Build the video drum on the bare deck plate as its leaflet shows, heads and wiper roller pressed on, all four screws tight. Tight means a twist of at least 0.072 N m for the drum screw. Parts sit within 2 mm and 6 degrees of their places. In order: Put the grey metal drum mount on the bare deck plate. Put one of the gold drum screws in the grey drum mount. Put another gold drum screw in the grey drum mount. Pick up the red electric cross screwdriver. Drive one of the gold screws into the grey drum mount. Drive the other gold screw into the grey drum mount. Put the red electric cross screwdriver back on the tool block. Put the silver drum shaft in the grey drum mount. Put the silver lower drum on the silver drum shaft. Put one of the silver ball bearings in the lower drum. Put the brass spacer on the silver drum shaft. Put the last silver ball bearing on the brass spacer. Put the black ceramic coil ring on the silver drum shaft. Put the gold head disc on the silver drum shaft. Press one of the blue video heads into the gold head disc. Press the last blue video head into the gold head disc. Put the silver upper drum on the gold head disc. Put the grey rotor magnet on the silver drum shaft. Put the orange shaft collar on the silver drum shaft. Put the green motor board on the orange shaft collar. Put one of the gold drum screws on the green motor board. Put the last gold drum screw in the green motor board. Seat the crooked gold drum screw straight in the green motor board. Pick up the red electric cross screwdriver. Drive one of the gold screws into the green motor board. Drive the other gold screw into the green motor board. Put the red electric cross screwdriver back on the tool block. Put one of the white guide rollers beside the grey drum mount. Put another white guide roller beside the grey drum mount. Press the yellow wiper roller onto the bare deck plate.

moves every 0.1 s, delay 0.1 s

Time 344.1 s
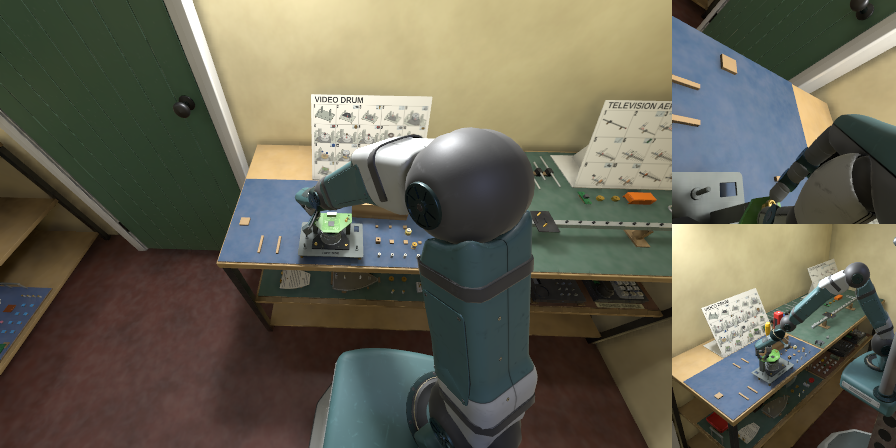C552 R486652380514598515433498574002t515535624i516559625m506545566e530539296 E510553

Rt500495500i499505500m500501503
Ri500503501m500499506
Rm500498504
R500498500m500499504
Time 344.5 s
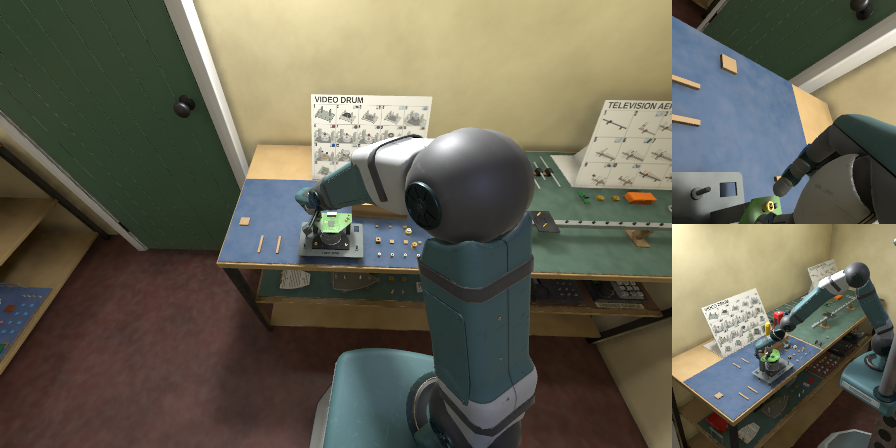C552 R486652380514598515433498574011t515529624i515565625m507544571e530539296 E510553

R500494500
R500489500m500500502
R500486500
R500490500
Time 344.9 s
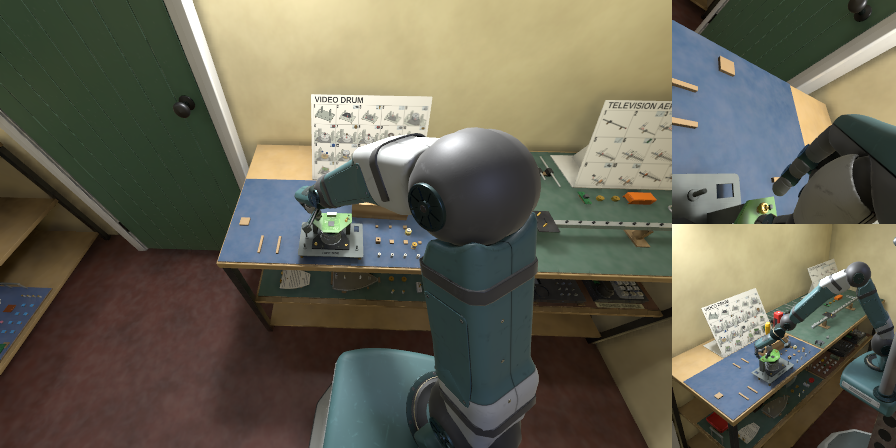C552 R486648380514598515433498574010t515529624i515565626m507543574e531538294 E510553

hold
hold
hold
B495500499
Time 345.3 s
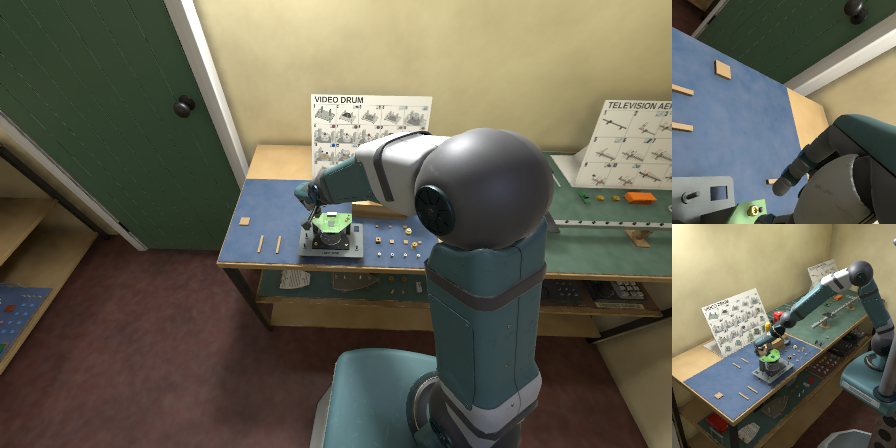C552 R486647380514598515433498574010t515529624i515565626m507543574e531538293 E510553

B483500499
B468500500
B460500502
B463500502
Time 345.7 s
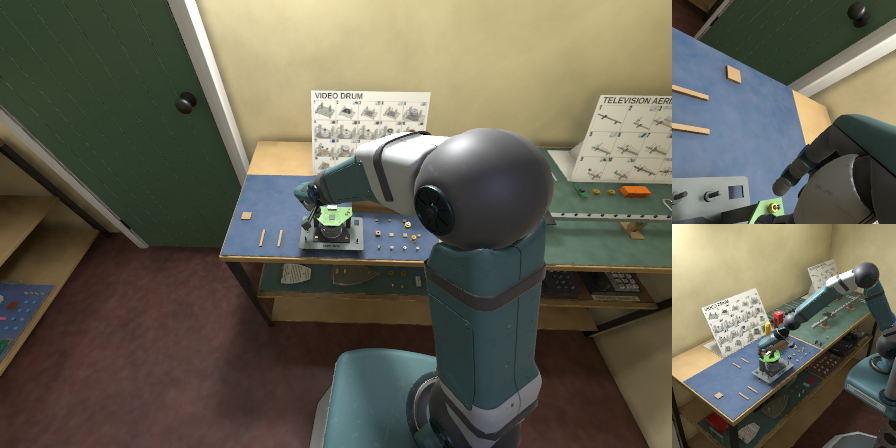C552 R486647380514598515433498574010t515529624i515565626m507543574e531538294 E510553

R501500501 B476500502
hold
hold
hold
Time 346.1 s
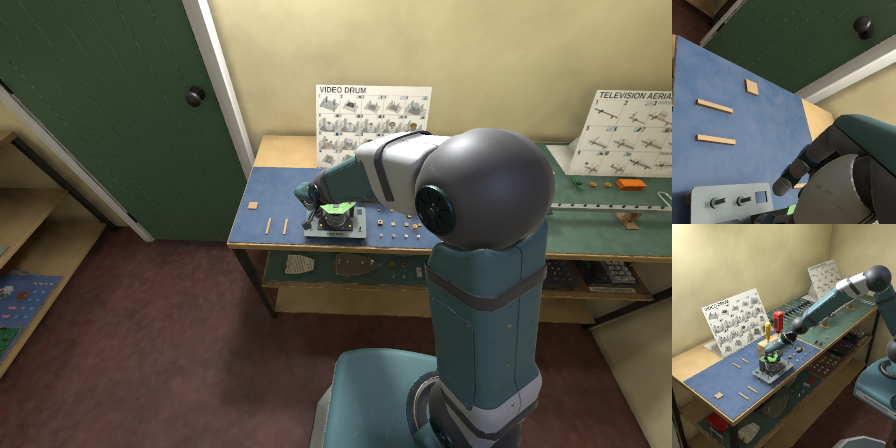C552 R486647380514598515433498574010t515529624i515565626m507543574e531538293 E510553

hold
hold
hold
B500500500
